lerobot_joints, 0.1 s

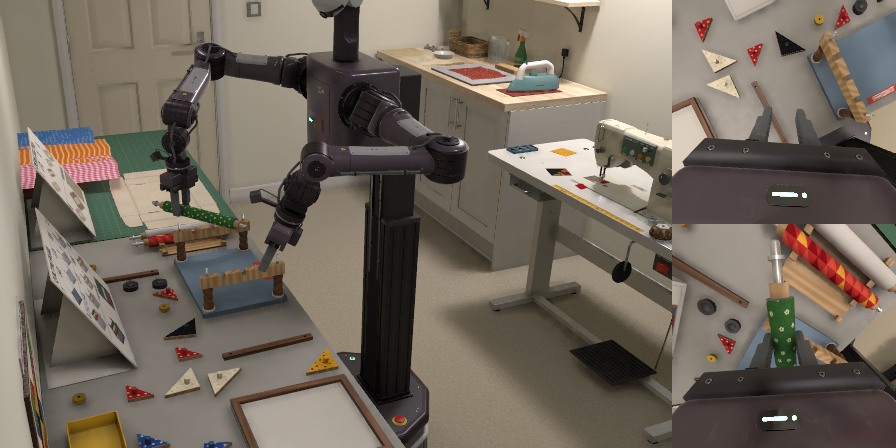R joints 100 25 -113 89 -71 9 26, 512 -111 170, 0 0 -100, -78 -62 0, 31. L joints 118 102 -120 122 -66 -2 -100, 415 375 215, 37 -21 -91, -50 -87 0, 34. Torso joints 799. Base. Camera 868 1844 997, -36 -84 -41, -92 39 1
{"right_j1.pos": 100.0, "right_j2.pos": 24.8, "right_j3.pos": -113.0, "right_j4.pos": 89.1, "right_j5.pos": -71.3, "right_j6.pos": 9.2, "right_j7.pos": 25.6, "right_grip.pos": 28, "left_j1.pos": 117.8, "left_j2.pos": 101.8, "left_j3.pos": -119.5, "left_j4.pos": 121.9, "left_j5.pos": -66.1, "left_j6.pos": -1.7, "left_j7.pos": -100.2, "left_grip.pos": 31, "t1.pos": 799.5, "forward.pos": 0.0, "left.pos": 0.0, "turn_left.pos": 0.0}

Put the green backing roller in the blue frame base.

{"right_j1.pos": 100.5, "right_j2.pos": 21.1, "right_j3.pos": -113.0, "right_j4.pos": 89.2, "right_j5.pos": -70.9, "right_j6.pos": 9.9, "right_j7.pos": 48.8, "right_grip.pos": 0, "left_j1.pos": 117.8, "left_j2.pos": 101.9, "left_j3.pos": -119.4, "left_j4.pos": 121.9, "left_j5.pos": -66.2, "left_j6.pos": -1.7, "left_j7.pos": -100.2, "left_grip.pos": 31, "t1.pos": 799.0, "forward.pos": 0.0, "left.pos": -0.1, "turn_left.pos": 0.0}
